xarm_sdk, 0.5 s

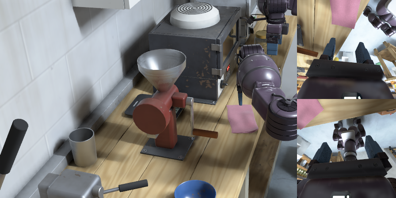R 458 -31 219, 0 0 -100, 0 -100 0, 94. L 490 263 140, 0 1 -100, -96 -28 0, 57. Camera 208 1736 1021, 36 -79 -50, -92 -37 -8
right.set_servo_cartesian([458.2, -30.7, 219.4, -180.0, 0.0, 0.0])
right.set_gripper_position(850)
left.set_servo_cartesian([489.9, 262.6, 140.2, -179.9, 0.3, -73.5])
left.set_gripper_position(514)

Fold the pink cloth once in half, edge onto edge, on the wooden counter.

finish()
